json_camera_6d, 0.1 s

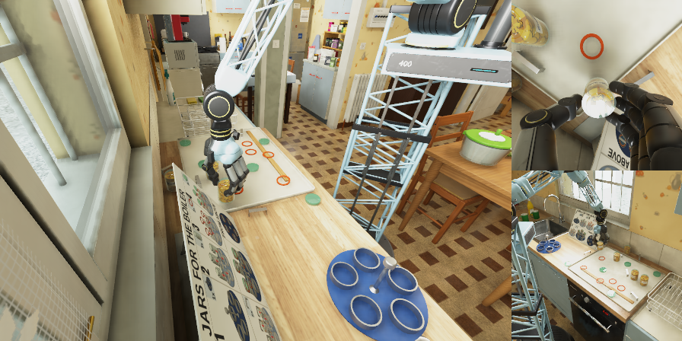R -105 43 769, -2 82 58, 89 28 -36, 52, tips 0 -35 176, 30 29 177, 0 40 179, -30 28 177. Camera 589, 2 -82 -57
{"arm": {"position": [-0.105, 0.043, 0.769], "rotation": [0.458, -0.504, 0.732, 0.889, 0.278, -0.365], "gripper": 0.052, "thumb": [0.000, -0.035, 0.176], "index": [0.030, 0.029, 0.177], "middle": [0.000, 0.040, 0.179], "ring": [-0.030, 0.028, 0.177]}}

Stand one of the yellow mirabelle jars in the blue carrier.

{"arm": {"position": [-0.064, 0.043, 0.744], "rotation": [0.458, -0.505, 0.731, 0.889, 0.278, -0.365], "gripper": 0.037, "thumb": [0.000, -0.027, 0.173], "index": [0.030, 0.028, 0.177], "middle": [0.000, 0.027, 0.177], "ring": [-0.030, 0.028, 0.177]}}
